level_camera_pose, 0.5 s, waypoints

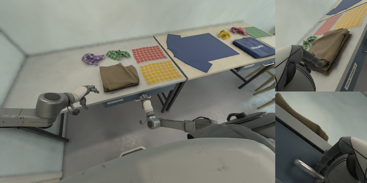R 36 753 461, -25 47 85, -13 -88 45, 13, tips 16 34 134, 25 63 135, 6 64 135, -11 61 131. L -277 537 320, 6 98 16, -32 17 -93, 97, tips 9 5 133, 25 -107 135, 6 -107 135, -12 -108 131. Base. Head -17 54. Camera 1469, 0 82 58, 100 0 0
R509688365475547585487412545013t500500500i500500500m500500500r500500500 L431634330506598516468517407097t500500500i500500500m500500500r500500500 B500500500 E500500

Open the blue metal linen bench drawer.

R509688365475547585487412545006t500499500i500492500m500491500r500495500 L431634330506598516468517407096
